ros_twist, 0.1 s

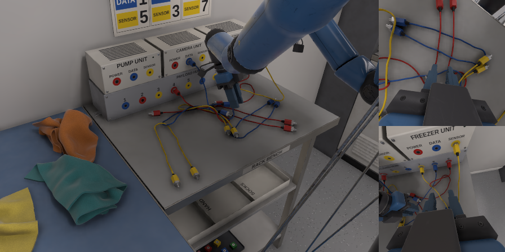R 543 -224 183, 53 0 -85, 0 -100 0, 32. L 505 -74 46, -38 -17 -91, -41 91 0, 24. Base. Camera -162 613 629, 65 -48 -59, -58 -82 2

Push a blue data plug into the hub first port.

right_twist: {linear: {x: 0.000, y: 0.000, z: 0.000}, angular: {x: 0.00, y: 0.00, z: 0.00}}
right_gripper: {position: 0.032}
left_twist: {linear: {x: -0.001, y: -0.008, z: -0.007}, angular: {x: 0.00, y: 0.00, z: 0.00}}
left_gripper: {position: 0.024}
cmd_vel: {linear: {x: 0.000, y: 0.000}, angular: {z: 0.00}}
